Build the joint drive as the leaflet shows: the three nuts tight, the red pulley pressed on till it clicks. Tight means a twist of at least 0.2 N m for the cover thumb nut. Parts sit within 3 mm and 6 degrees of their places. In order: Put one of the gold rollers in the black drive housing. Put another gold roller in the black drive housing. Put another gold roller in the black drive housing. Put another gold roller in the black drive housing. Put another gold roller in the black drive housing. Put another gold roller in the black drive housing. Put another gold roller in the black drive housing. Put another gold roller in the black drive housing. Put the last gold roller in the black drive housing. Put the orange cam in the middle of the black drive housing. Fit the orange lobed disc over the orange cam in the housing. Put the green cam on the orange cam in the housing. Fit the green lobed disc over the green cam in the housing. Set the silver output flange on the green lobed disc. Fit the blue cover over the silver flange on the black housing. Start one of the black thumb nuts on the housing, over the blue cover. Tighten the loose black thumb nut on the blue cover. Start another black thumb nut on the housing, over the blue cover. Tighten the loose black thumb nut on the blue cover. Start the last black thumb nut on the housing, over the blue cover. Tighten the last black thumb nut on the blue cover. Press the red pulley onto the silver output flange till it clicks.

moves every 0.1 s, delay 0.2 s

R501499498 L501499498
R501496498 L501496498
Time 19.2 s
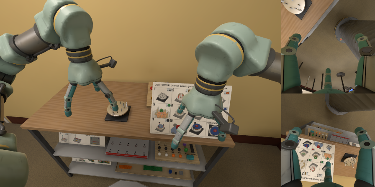C537 R542578308500600500406500534142t500418647i571541647m429541647e606537285 L462568327500600500594500466142t500582647i571459647m429459647e399537319 E521536

R501490498e500492500 L501490498e501491501
R500481499e500483500 L500481498e501482501
R500472499e500474500 L501472498e501474501
R500468498e499471500 L500467498e502471501
R501470498e500472500 L501469498e502472501
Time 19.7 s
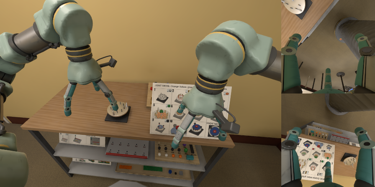C537 R542577307500600500406500535142t500418647i571541647m429541647e605535285 L462567327500600500594500466142t500582647i571459647m429459647e399536319 E521536

R501472498e500474500 L501471499e501473501
R501474499e500475500 L501474499e501475501
R500476499e500477500 L501476499e501477501
R500481498e500482501 L501481498e500481501
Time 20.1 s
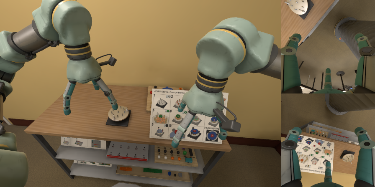C537 R542576308500600500406500534142t500418647i571541647m429541647e605534285 L462566327500600500594500466142t500582647i571459647m429459647e400535319 E521536

Re501489501 L501489498e500488502
R501496498
hold
hold
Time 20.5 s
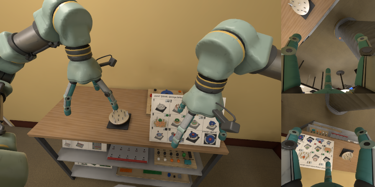C537 R542578307500600500406500534142t500418647i571541647m429541647e606536285 L463568327500600500594500466142t500582647i571459647m429459647e399537319 E521536

hold
hold
R500505498t500503500i497498500m503498500
R500511498501500500500t500512500i490494500m510494500
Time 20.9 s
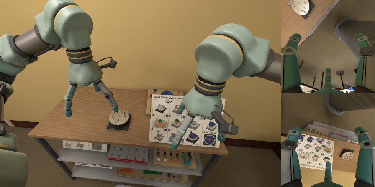C537 R542578308500600500406500534142t500418647i571541647m429541647e606537285 L463568327500600500594500466142t500582647i571459647m429459647e399538319 E521536

R501511498i490494500m510494500
Rt500510499i491495499m509495499
R501500498t500506500i491495500m509495500
Rt500505500i490495500m510495500
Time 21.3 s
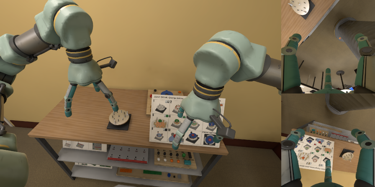C537 R542582308500600500406500535124t500430647i561535647m439535647e606539285 L463568327500600500594500466142t500582647i571459647m429459647e399538319 E521536

Rt500505500i490494500m510494500 L500498498
Rt500507500i490494500m510494500
Rt500508500i490494500m510494500
R501498498t500508500i490494500m510494500
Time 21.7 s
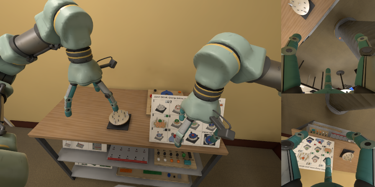C537 R542582307500600500406500534101t500437647i549528647m451528647e606539285 L462568327500600500594500466142t500582647i571459647m429459647e399538319 E521536

R501498497t500508500i490494500m510494500
Rt500509500i490494500m510494500
R501498497t500509500i489494500m511494500
Rt500511500i489494500m511494500
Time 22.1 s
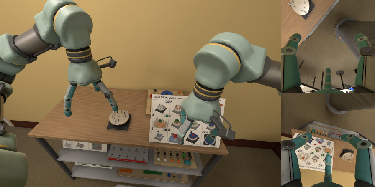C537 R542582307500600500406500534076t500448647i537521647m463521647e606539285 L462568327500600500594500466142t500582647i571459647m429459647e399538319 E521536

Rt500512500i489494500m511494500
Rt500512500i489494500m511494500
Rt500512500i489494500m511494500
Rt500513500i495497500m505497500 B500499502
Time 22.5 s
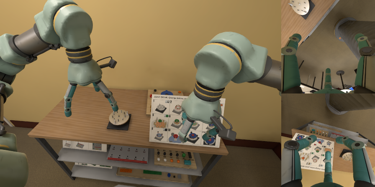C537 R542582307500600500406500534047t500462647i524514647m476514647e606539285 L462568327500600500594500466142t500582647i571459647m429459647e399538319 E521536

Rt500513500i495497500m505497500 B502498508
Rt500507500i498498499m502498499 B503496515
Rt500505497i489494495m511494495 B505494522
R501499499t500505500i499499500m501499500 B506492529
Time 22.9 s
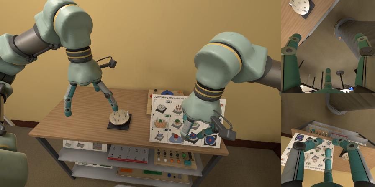C537 R542582307500600501406500534024t500478647i516510647m484510647e607539286 L462568327500600500594500466142t500582647i571459647m429459647e399538318 E521536

Rt500507498i493496497m507496497 B508491536
Rt500513494i486492491m514492491 B509489543
Rt500500501i504502502m496502502 B511487549
Ri508505504m492505504 B512486555
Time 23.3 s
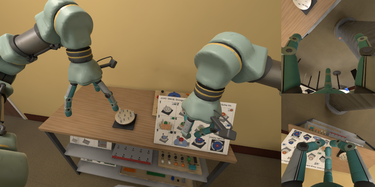C537 R542582307500600500406500534008t500485645i509505644m491505644e606539288 L463568327500600500594500466142t500582647i571459647m429459647e398538317 E521536

B513485560
B514484565
B515482570
B516481574
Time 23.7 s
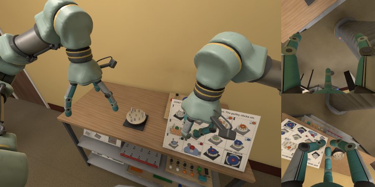C537 R542582307500600500406500534016t500484647i514508646m486508646e606539288 L462568327500600500594500466142t500582647i571459647m429459647e398538317 E521536

B517481577
B518480580
B519479582
B519479584
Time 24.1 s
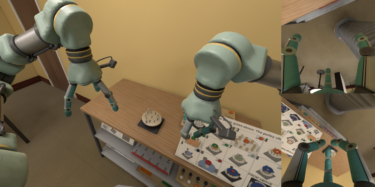C537 R542582307500600500406500534017t500483647i514508646m486508646e606539289 L462568327500600500594500466142t500582647i571459647m429459647e398538316 E521536

B519479585
B519479585
B519479585
B519479584
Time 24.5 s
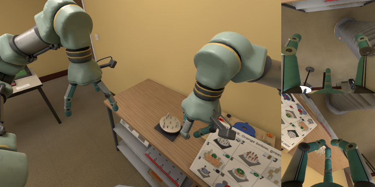C537 R542582307500600500406500534017t500483647i514508646m486508646e605539289 L462568327500600500594500466142t500582647i571459647m429459647e397538316 E521536

B519479583
B518480580
B517481578
B516481574
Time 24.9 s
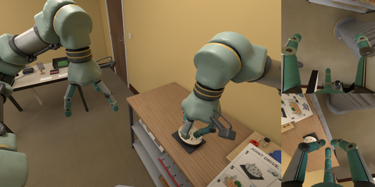C537 R542582307500600500406500534017t500483647i514508646m486508646e606539289 L462568327500600500594500466142t500582647i571459647m429459647e397538316 E521536

B516482571
B515483566
B513485561
B512486556
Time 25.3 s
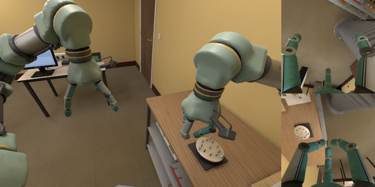C537 R542582307500600500406500534017t500483647i514508646m486508646e606539288 L462568327500600500594500466142t500582647i571459647m429459647e398538317 E521536

B511487551
B510488545
B508490538
B506492531
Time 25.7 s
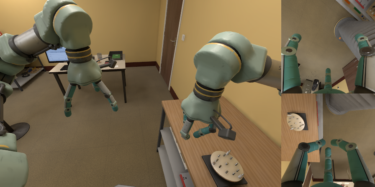C537 R542582307500600500406500534017t500483647i514508646m486508646e606539287 L462568327500600500594500466142t500582647i571459647m429459647e398538317 E521536

B505494524
B504496517
B502498509
hold
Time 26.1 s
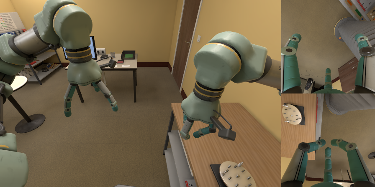C537 R542582307500600500406500534017t500483647i514508646m486508646e606539286 L462568327500600500594500466142t500582647i571459647m429459647e398538318 E521536

hold
hold
hold
hold
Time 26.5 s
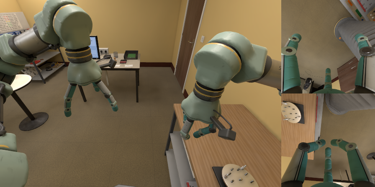C537 R542582307500600500406500534017t500483647i514508646m486508646e606539285 L462568327500600500594500466142t500582647i571459647m429459647e399538319 E521536

hold
E489502
E466505
E435510
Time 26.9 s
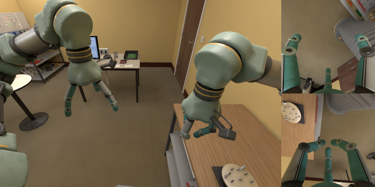C537 R542582307500600500406500534017t500483647i514508646m486508646e606539285 L462568327500600500594500466142t500582647i571459647m429459647e399537319 E521536

E403515
E376519
E356522
E346523
